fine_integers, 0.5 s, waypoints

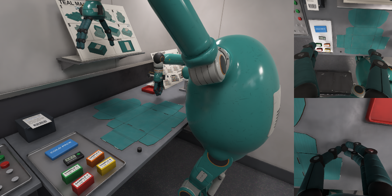R 422 -91 43, 1 -1 -100, 18 -98 1, 6, tips 0 -11 144, 12 14 146, -12 9 145. L 396 378 398, 1 1 -100, 0 -100 -1, 126, tips 0 75 145, 12 -74 147, -12 -74 147. Base. Camera -205 815 461, 58 -72 -38, -78 -62 0
42206,-9099,4273,31155,2822,86,565,0,-1100,14421,1151,1438,14618,-1151,912,14521,39554,37813,39775,-31363,-11,-94,12610,0,7515,14544,1152,-7408,14653,-1152,-7408,14653,0,0,0

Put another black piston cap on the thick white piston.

41015,-15527,9332,31112,-2852,-9,0,0,231,13839,1151,69,14111,-1152,110,14221,39542,37816,39778,-31364,-12,-90,12610,0,7515,14544,1151,-7408,14653,-1151,-7408,14653,-2,-3,0
